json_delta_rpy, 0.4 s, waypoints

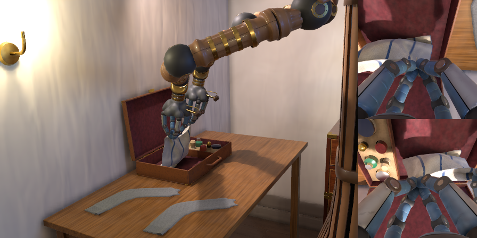R 665 -115 1011, 23 3 -97, 77 60 21, 3, tips 0 -10 180, 10 -2 178, 1 13 180, -10 4 178. L 690 42 977, 21 -10 -97, -57 80 -21, 3, tips 0 9 179, 9 -6 179, -3 -13 180, -11 3 179. Base. Camera -35 1590 1484, 40 -88 -25, -92 -40 -5

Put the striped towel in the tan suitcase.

{"right": {"position": {"x": 108.9, "y": -16.6, "z": -106.1}, "rotation": {"roll": -1.6, "pitch": -11.2, "yaw": 0.3}, "grip": 0.00, "thumb": {"thumb_x": 0.0, "thumb_y": 28.4, "thumb_z": -19.9}, "index": {"index_x": -33.6, "index_y": 1.7, "index_z": -26.1}, "middle": {"middle_x": -1.1, "middle_y": -37.1, "middle_z": -28.3}, "ring": {"ring_x": 32.4, "ring_y": -4.1, "ring_z": -25.3}}, "left": {"position": {"x": 108.4, "y": -16.7, "z": -105.8}, "rotation": {"roll": -1.5, "pitch": -10.9, "yaw": 0.2}, "grip": 0.00, "thumb": {"thumb_x": 0.0, "thumb_y": -25.8, "thumb_z": -18.2}, "index": {"index_x": -35.6, "index_y": 6.5, "index_z": -27.9}, "middle": {"middle_x": 3.0, "middle_y": 37.7, "middle_z": -28.6}, "ring": {"ring_x": 36.2, "ring_y": -2.7, "ring_z": -28.3}}, "base": {"forward": -0.1, "left": -0.1, "turn_left": 0.0}}
